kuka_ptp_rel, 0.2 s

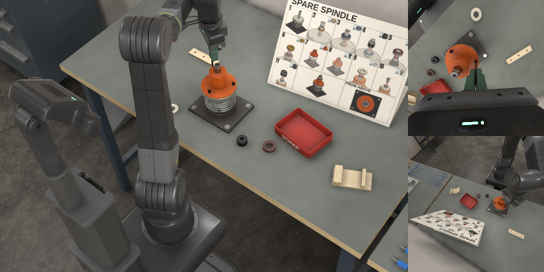R joints -29 23 81 0 76 60, 492 165 197, -1 0 -100, 52 85 0, 4. Torso joints 421. Base. Camera -405 -671 1349, 43 45 -78, 64 -77 -9

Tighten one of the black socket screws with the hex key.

PTP_REL {A1 0.07, A2 -0.55, A3 0.78, A4 -0.06, A5 -0.78, A6 24.87}
GRIP(0.3)
